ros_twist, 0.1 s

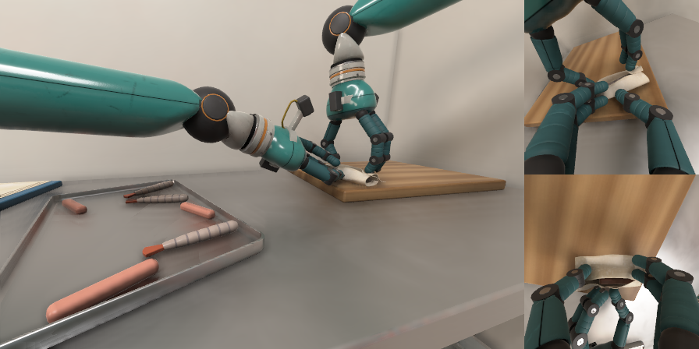R 500 -314 897, -10 -11 -99, -96 -26 13, 58, tips 0 -38 146, 12 36 146, -12 37 147. L 496 -265 890, 8 -92 -38, -93 7 -36, 9, tips 0 14 145, 12 -13 146, -12 -12 146. Base. Head -18 12. Camera 184 -29 960, 93 -30 -21, -31 -95 0

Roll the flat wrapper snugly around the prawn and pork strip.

right_twist: {linear: {x: 0.000, y: 0.000, z: 0.000}, angular: {x: 0.00, y: 0.00, z: 0.00}}
right_gripper: {position: 0.058}
right_thumb: {thumb_x: 0.000, thumb_y: 0.000, thumb_z: 0.000}
right_index: {index_x: 0.000, index_y: 0.000, index_z: 0.000}
right_middle: {middle_x: 0.000, middle_y: 0.000, middle_z: 0.000}
left_twist: {linear: {x: 0.000, y: 0.000, z: 0.000}, angular: {x: 0.00, y: 0.00, z: 0.00}}
left_gripper: {position: 0.012}
left_thumb: {thumb_x: 0.000, thumb_y: 0.000, thumb_z: 0.000}
left_index: {index_x: 0.000, index_y: 0.000, index_z: 0.000}
left_middle: {middle_x: 0.000, middle_y: 0.000, middle_z: 0.000}
cmd_vel: {linear: {x: 0.000, y: 0.000}, angular: {z: 0.00}}
head: {pan: 0.00, tilt: 0.00}
